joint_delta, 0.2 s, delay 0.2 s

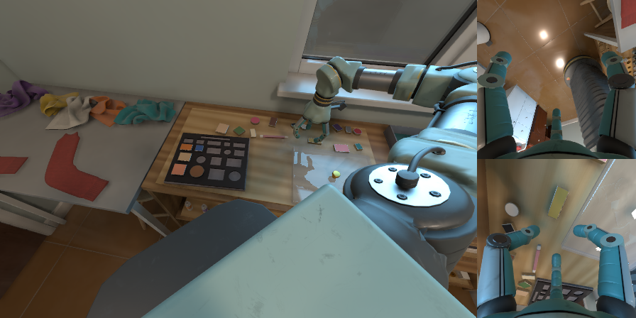R joints 64 88 -80 102 -120 89 40, 350 -540 73, 0 0 -100, -63 78 0, 61, tips 0 -38 146, 34 19 146, -33 19 147. L joints 131 70 -111 86 -131 138 -83, 425 510 343, -1 0 -100, 70 -71 0, 142, tips 0 82 147, 71 -41 147, -71 -41 147. Torso joints 355. Base. Head -34 54. Camera 85 -41 599, 48 -32 -81, -56 -83 0

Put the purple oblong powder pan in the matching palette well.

R467496506255582462608500t500500500i500500500m500500500 B500500500
